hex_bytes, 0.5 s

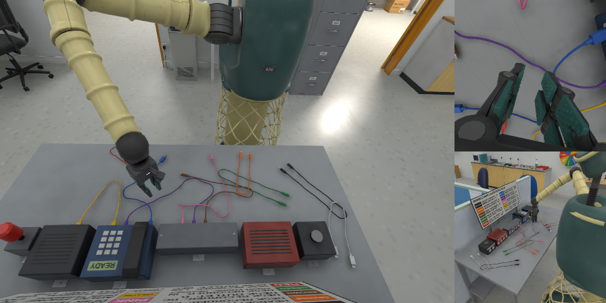R -245 687 388, 0 100 0, -67 0 -75, 27. Base. Camera 1593, 5 77 64, 100 -6 0

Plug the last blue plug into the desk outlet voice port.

6E36C18277F9805356C1C800800800
